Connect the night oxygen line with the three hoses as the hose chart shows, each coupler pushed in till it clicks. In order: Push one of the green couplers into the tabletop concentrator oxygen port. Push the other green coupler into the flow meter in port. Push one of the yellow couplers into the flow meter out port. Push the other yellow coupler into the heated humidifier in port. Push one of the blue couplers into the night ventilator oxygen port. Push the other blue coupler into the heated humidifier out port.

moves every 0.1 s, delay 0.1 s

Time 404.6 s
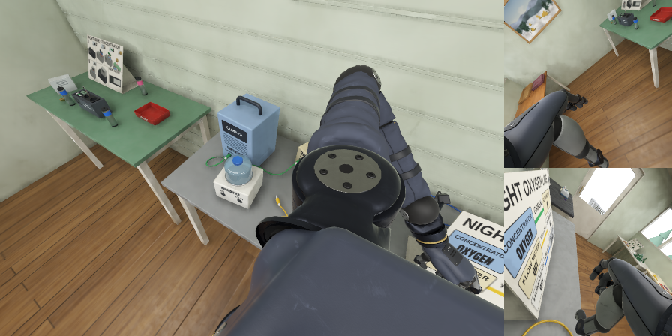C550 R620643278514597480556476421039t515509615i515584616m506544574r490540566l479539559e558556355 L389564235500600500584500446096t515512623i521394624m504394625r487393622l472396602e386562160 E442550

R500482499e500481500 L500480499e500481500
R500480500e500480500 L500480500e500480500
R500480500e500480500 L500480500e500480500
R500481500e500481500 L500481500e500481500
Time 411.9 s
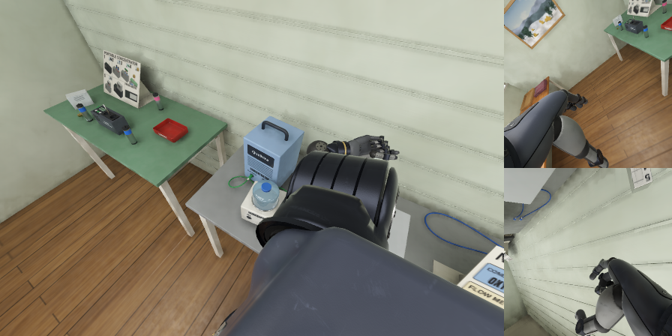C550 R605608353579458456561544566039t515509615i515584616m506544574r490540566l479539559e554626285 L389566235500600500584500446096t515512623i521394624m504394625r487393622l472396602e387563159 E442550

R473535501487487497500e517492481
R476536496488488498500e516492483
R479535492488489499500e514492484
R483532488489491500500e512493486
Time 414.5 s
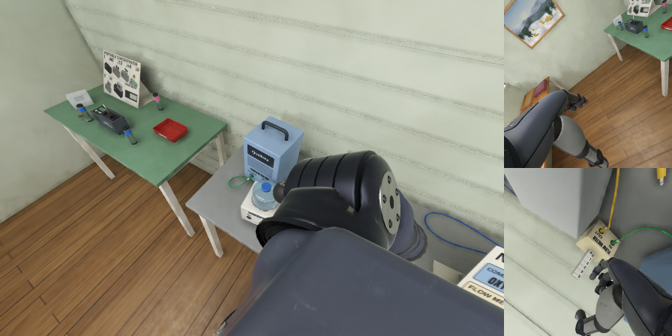C550 R569641371568465564533593515039t515509615i515584616m506544574r490540566l479539559e582607293 L389566235500600500584500446096t515512623i521394624m504394625r487393622l472396602e387563159 E442550

R469511508461475484500e509467546
R473512500461474482500e505466545
R478513494461475480500e501465543
R485513487462476478500e496465541
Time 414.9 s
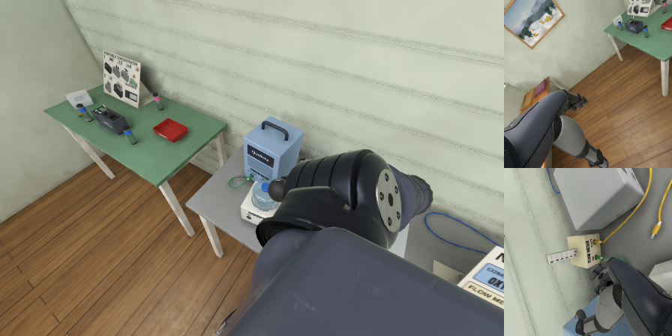C550 R554647376533502594556580479039t515509615i515584616m506544574r490540566l479539559e586593313 L389566235500600500584500446096t515512623i521394624m504394625r487393622l472396602e387563159 E442550

R492510482464477477500e493465539
R499508479466479478500e491467535
R504506478469482478500e489470530
R508503479472485480500
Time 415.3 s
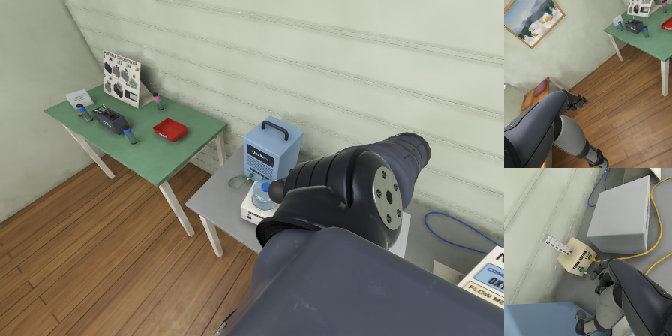C550 R549653368508547588586541470039t515509615i515584616m506544574r490540566l479539559e584578330 L389565235500600500584500446096t515512623i521394624m504394625r487393622l472396602e387563159 E442550

R511501481476488482500e488477521
R512499483480490485500
R509497488485493488500
R507498492489496492500
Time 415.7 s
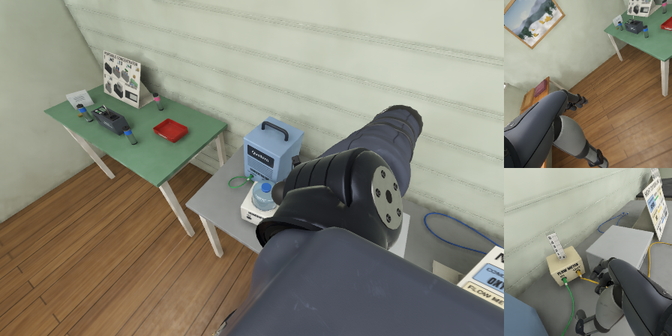C550 R553656358509574566598505481039t515509615i515584616m506544574r490540566l479539559e579568340 L389566235500600500584500446096t515512623i521394624m504394625r487393622l472396602e387563159 E442550

R504499496494498496500
hold
hold
R500507494498498500500t500501499i500498498
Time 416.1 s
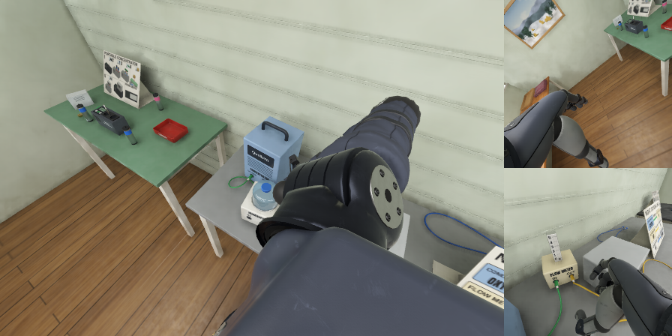C550 R555656356512580559599496485039t515509615i515584616m506544574r490540566l479539559e577566342 L389566235500600500584500446096t515512623i521394624m504394625r487393622l472396602e387563159 E442550

R500516487494496500500t500502499i500498500
R500524481491494501500t500506499i500494499m500500498r500500499l500500499
R501530478489493502500t501504493i501496493m499500500r501500500l501500500
R501532478488492501500t500503493
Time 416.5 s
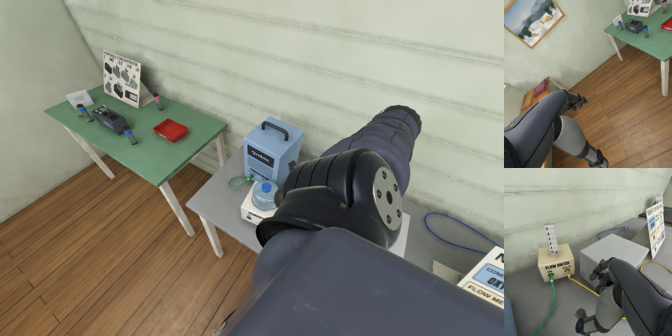C550 R555662351509585553599495491036t515512614i515581616m506544574r490540566l479539559e579571338 L389566235500600500584500446096t515512623i521394624m504394625r487393622l472396602e387563159 E442550

R501533480488492501500t501504494i501496494m500500501r500500501l500500501
R501535482489493501500
R501537484490495500500t500504498i500496499
R502539485490496500500t500505499i500495500
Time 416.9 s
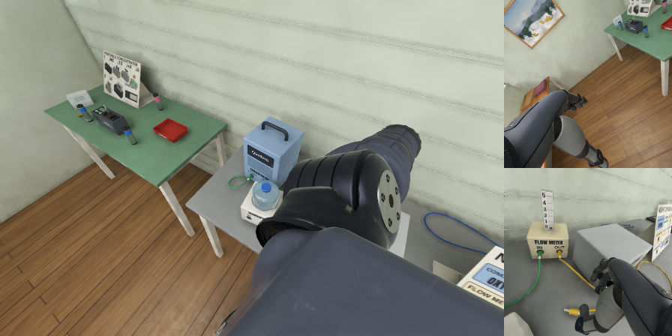C550 R555677341503593538600496503027t516517607i516575608m506544574r490540566l479539560e581580332 L389566235500600500584500446096t515512623i521394624m504394625r487393622l472396602e387563159 E442550

R502538486491497500500t501508500i501495500
R502532490493497500500t501505500i501495500e493519494
R501524494495498500500t501501500i501495500e491512502
R500513497497499500500t500499500
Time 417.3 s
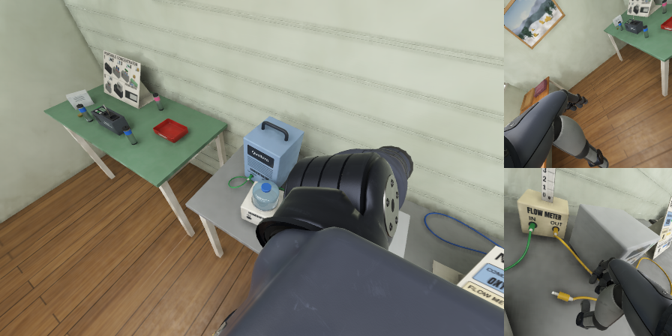C550 R556692335501596527600496508018t517524606i517570608m506544574r490540566l479539560e579590327 L389566235500600500584500446096t515512623i521394624m504394625r487393622l472396602e387563159 E442550

Rt500502500i500498500
Rt500503500
R501499500t500501499i500498499l500500499
Rt501504498i501495498m500500498r500501498l500500498
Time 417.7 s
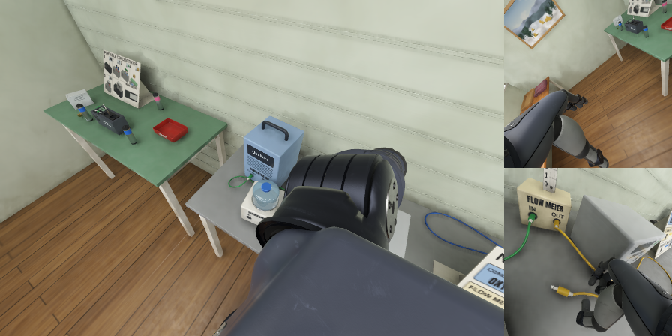C550 R556697334501597523599497510014t517526606i518566608m506544574r490540566l479539560e578591327 L389566235500600500584500446096t515512623i521394624m504394625r487393622l472396602e387563159 E442550

Rt500501500i500499500m499500500r500500499l501500500
R500501501t500504499i500497499m500500498r500500498l500500499
R500503503500499500500t500500501i499503501m500500501r500500501l500500501
R499504504t500499501
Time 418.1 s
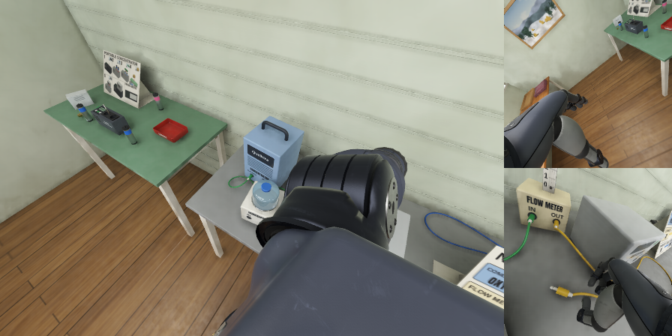C550 R556697334501597523599497510010t517529605i518564607m506543573r490540565l479539559e578591328 L389566235500600500584500446096t515512623i521394624m504394625r487393622l472396602e387563159 E442550

R500504504501499500500
R500504503
R499504503501499500500
R500504504
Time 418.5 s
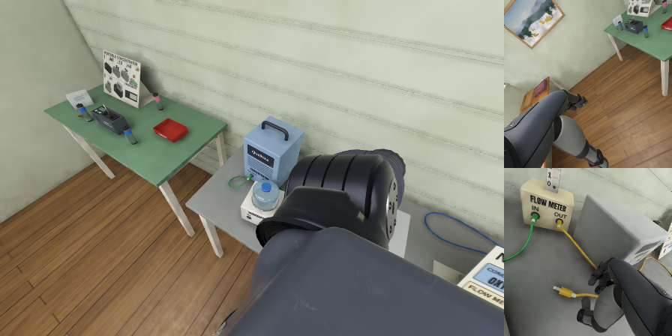C550 R556698336501597524599497511012t517528606i517566607m506543574r490540566l479539560e577592327 L389566235500600500584500446096t515512623i521394624m504394625r487393622l472396602e387563159 E442550

R500504504500499501500
R500504503500499501500
R500504503501499500500e496501503
R500504503501499500500
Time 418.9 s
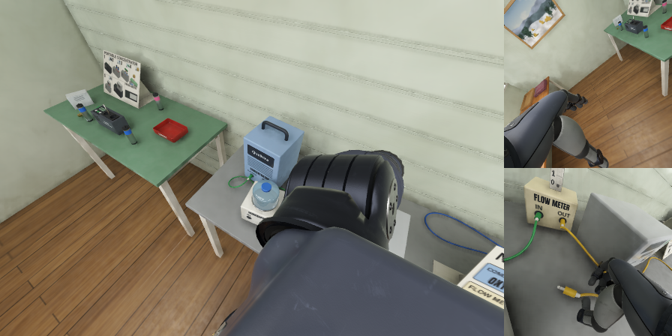C550 R556700338499597525599497513012t517528606i517566607m506543574r490540566l479539560e577593327 L389566235500600500584500446096t515512623i521394624m504394625r487393622l472396602e387563159 E442550

R499504504
R499505503500499500500
R499505503501499500500
R499504503501499501500e497502502
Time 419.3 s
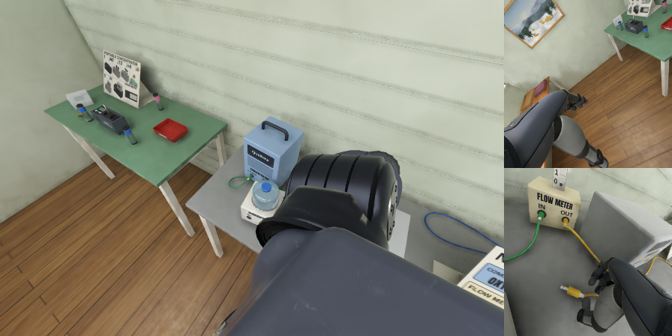C550 R556702339499597526599497514012t517528606i517566607m506543574r490540566l479539560e576594327 L389566235500600500584500446096t515512623i521394624m504394625r487393622l472396602e387563159 E442550

R500504504501499501500
R501504505
R500505504500499500500
R499504504500498500500
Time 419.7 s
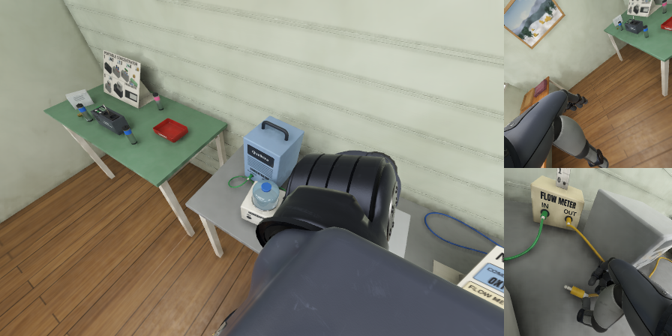C550 R556704341498596527599498515012t517528606i517566607m506543574r490540566l479539560e575595328 L389566235500600500584500446096t515512623i521394624m504394625r487393622l472396602e387563159 E442550

R500504504501499500500
R500504503501499500500
R500504503
R500504503501499501500
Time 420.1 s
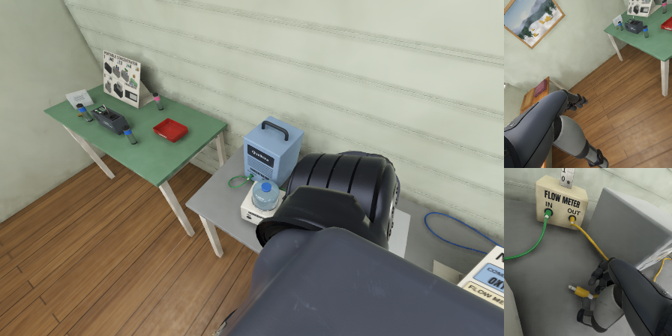C550 R555706343498596528598498517012t517528606i517566607m506543574r490540566l479539560e574596327 L389566235500600500584500446096t515512623i521394624m504394625r487393622l472396602e387563159 E442550

R500504504e497501502
R500504503
R500503503e496501503
R501503500500499500500
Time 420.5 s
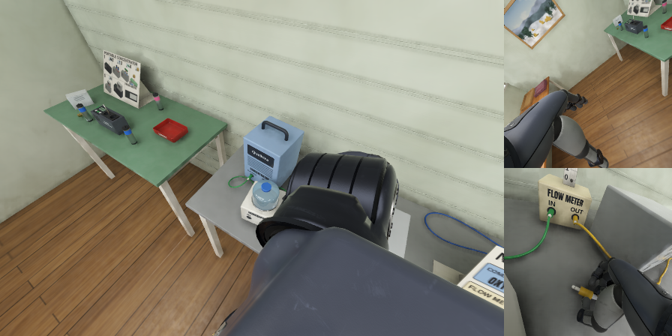C550 R555708344496596529598498518012t517528606i517566607m506543574r490540566l479539560e573597328 L389566235500600500584500446096t515512623i521394624m504394625r487393622l472396602e387563159 E442550

hold
R500502499500500500500
R500502500
R500502500
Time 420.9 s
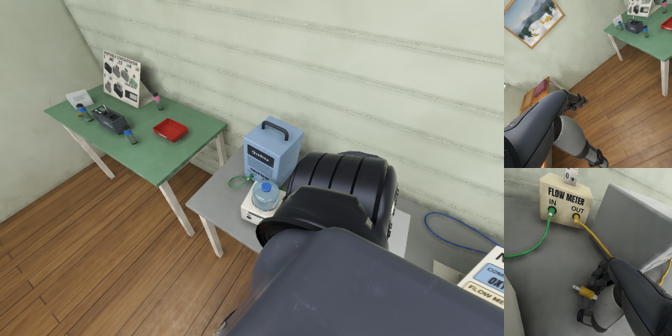C550 R556709344496596529598498519012t517528606i517566607m506543574r490540566l479539560e572597328 L389566235500600500584500446096t515512623i521394624m504394625r487393622l472396602e387563159 E442550

R500502500
R499503500
hold
R500500500
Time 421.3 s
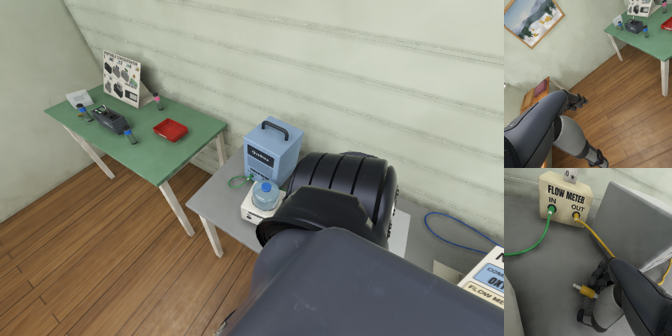C550 R555710344496596529598498519012t517528606i517566607m506543574r490540566l479539560e572598327 L389566235500600500584500446096t515512623i521394624m504394625r487393622l472396602e387563159 E442550

hold
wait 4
Rt500502501i500498501
Rt500504500i500496500
Rt500504500i500495500
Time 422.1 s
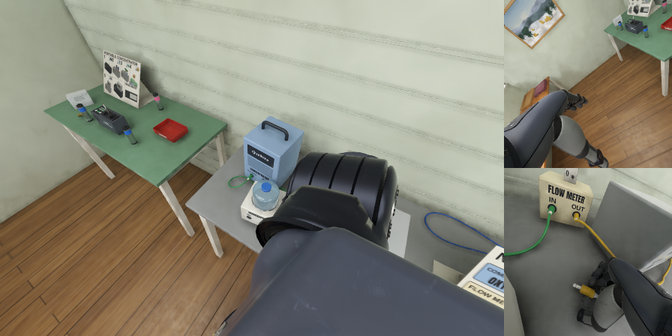C550 R555710344496596529598498519011t517529606i517565608m506543574r490540566l479539560e572598327 L389566235500600500584500446096t515512623i521394624m504394625r487393622l472396602e387563159 E442550

R501500500t500503500i501495500
Rt500502500i501495500
Rt500502500i501495500
Rt500498499i500499499
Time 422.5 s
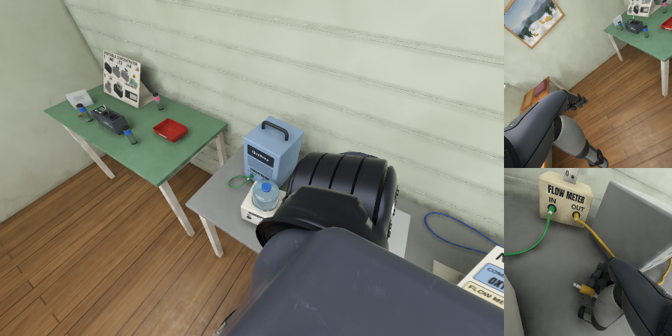C550 R555710344496596529598498519004t517532607i518560608m506543574r490540566l479539560e572598327 L389566235500600500584500446096t515512623i521394624m504394625r487393622l472396602e387563159 E442550

R500501500t500502498i500496498m500500499r500500499l500500499
Rt501507496i501493495m500500497r500500497l501500497
Rt501509496i501492495
R500501500m500500497r500500497l501500497
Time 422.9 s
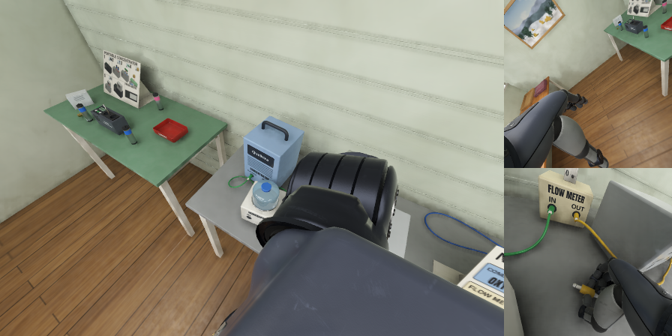C550 R556710344496596529598498519003t518533605i518558607m506543572r490540564l479539558e572598327 L389566235500600500584500446096t515512623i521394624m504394625r487393622l472396602e387563159 E442550

Rt501509497i502491496m500500497r500500497l500500498
R500501500m500500497l500500498
Rm500500497r500500497l500500498
Rm500500497l500501498
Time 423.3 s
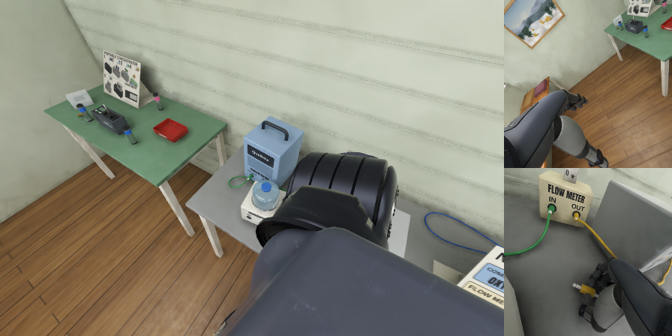C550 R556710344496596529598498519002t518534605i519558607m506544569r490540561l479539555e572598327 L389566235500600500584500446096t515512623i521394624m504394625r487393622l472396602e387563159 E442550

Rm500500497r500501497l500501498
hold
Rm500501498r500501498l500501498
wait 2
R500492500t501510496i501489495m500501499r500501499l500501499
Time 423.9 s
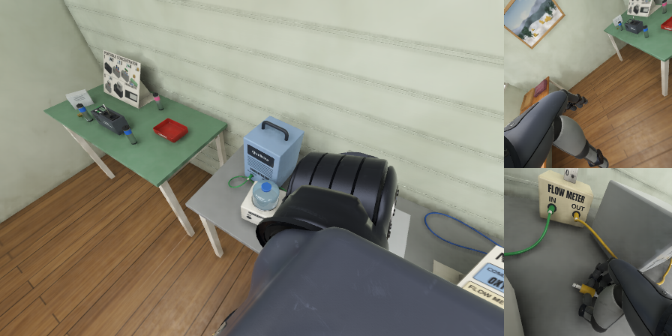C550 R556710344496596529598498519002t518534605i519558607m506544564r490541557l478541552e572598327 L389566235500600500584500446096t515512623i521394624m504394625r487393622l472396602e387563159 E442550

R499484499t501511495i501487493
R496478497500502500500t501512494r499501499
R491475492500504501500t502513494i501486492r499501499
R485476487500506501500
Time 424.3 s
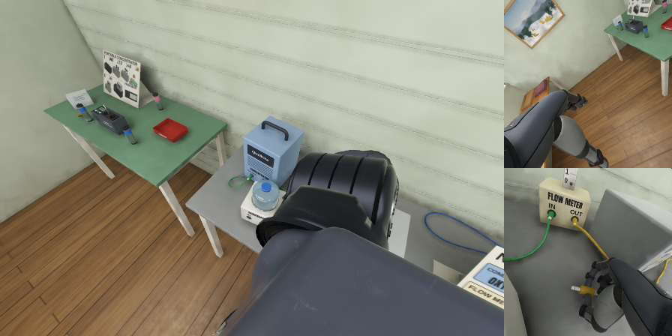C550 R555704344497596529598498518002t517534606i525557608m506545563r490542556l478542551e573594330 L389566235500600500584500446096t515512623i521394624m504394625r487393622l472396602e387563159 E442550

R480479482500507501500
R477484480501507501500
R476488478500508500500
R476490476500510500500
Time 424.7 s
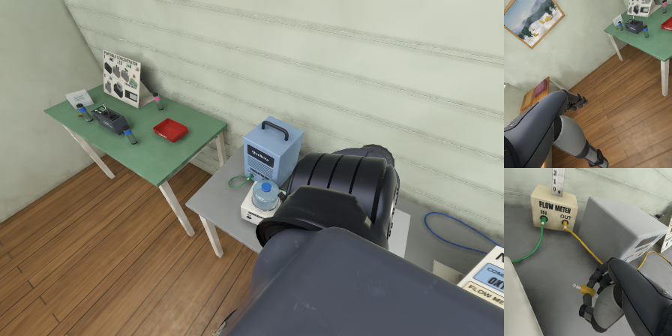C550 R547695337498596529600500508002t517534606i518557608m506545563r490543556l478542551e573593331 L389566235500600500584500446096t515512623i521394624m504394625r487393622l472396602e387563159 E442550

R475491476500510500500
R474493478500510500500e491522486
R473496481500510500500
R472499485500510500500e481519495
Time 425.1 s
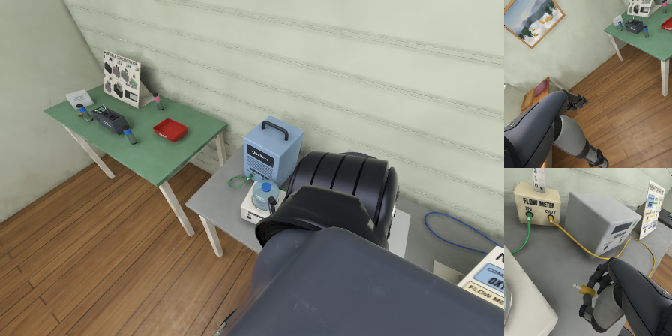C550 R536691327502596529600500493002t517534606i518557608m506545563r490543556l478542551e570600327 L389566235500600500584500446096t515512623i521394624m504394625r487393622l472396602e387563159 E442550

R471500491500509500500e475515504
R469500495500508500500e471512508
R467500497500508500500e469511509
R465500500500508500500e467509510
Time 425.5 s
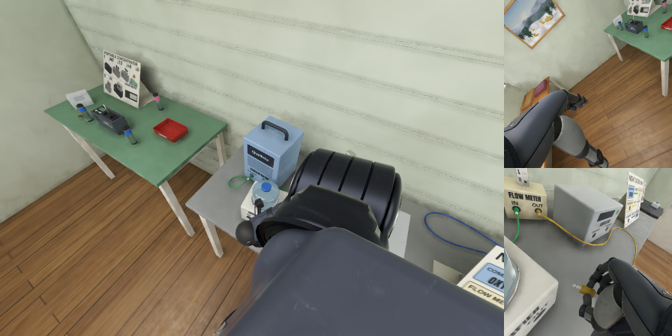C550 R523691322506596529598500479002t517534606i518557608m506545563r490543556l478542551e560608327 L389566235500600500584500446096t515512623i521394624m504394625r487393622l472396602e387563159 E442550

R465500502499508500500e466507510
R466499503500508500500e467506508
R466500503500507500500e468505506
R467501504500505500500e469504505
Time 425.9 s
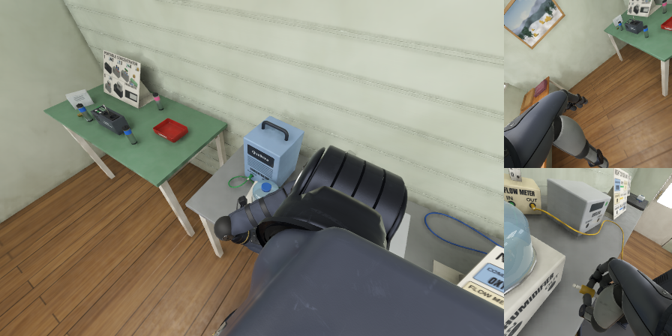C550 R508690322510595528595500468002t517534606i518557608m506545563r490543556l478542551e545611331 L389566235500600500584500446096t515512623i521394624m504394625r487393622l472396602e387563159 E442550

R467502505499504500500e468502505
R467503505499504501500e467502504
R467503506500503501500
R472503506500502500500
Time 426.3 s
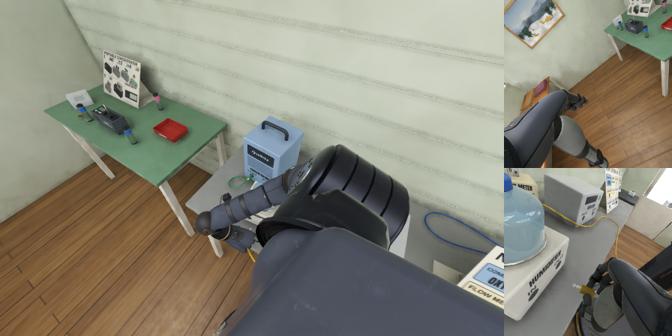C550 R494691325512596527592500461002t518534606i518557608m506545563r490543556l478542551e531612333 L389566235500600500584500446096t515512623i521394624m504394625r487393622l472396602e387563159 E442550

R480503504500502500500
R490502502
hold
hold
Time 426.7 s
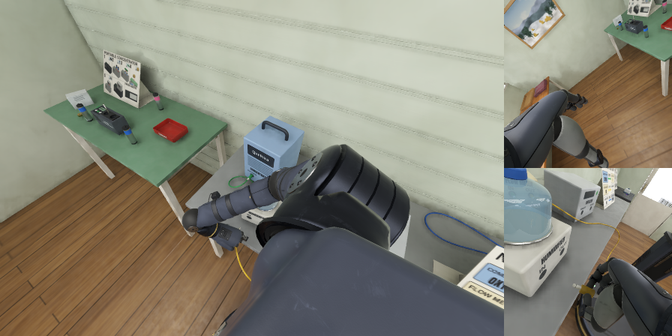C550 R485693327513596526591499458002t518534606i518557608m506545563r490543556l478542551e523614332 L389566235500600500584500446096t515512623i521394624m504394625r487393622l472396602e387563159 E442550

hold
hold
hold
hold
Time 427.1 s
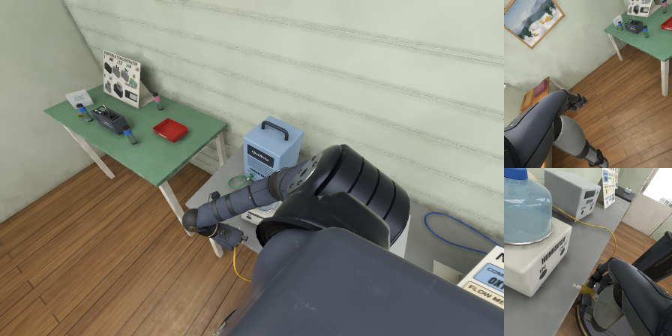C550 R484693327512596526591500458002t518534606i518557608m506545563r490543556l478542551e523614332 L389566235500600500584500446096t515512623i521394624m504394625r487393622l472396602e387563159 E442550

hold
hold
hold
hold
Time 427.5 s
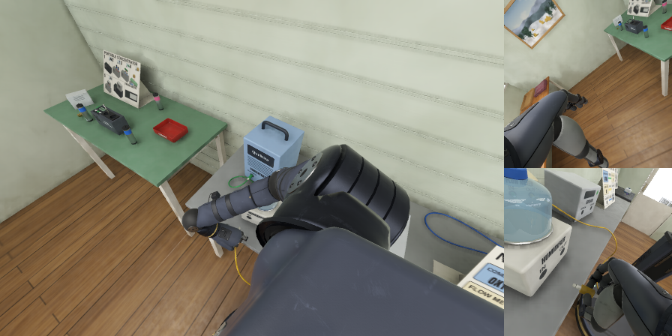C550 R485693327512596526591500458002t518534606i518557608m506545563r490543556l478542551e523614332 L389566235500600500584500446096t515512623i521394624m504394625r487393622l472396602e387563159 E442550

hold
hold
hold
hold
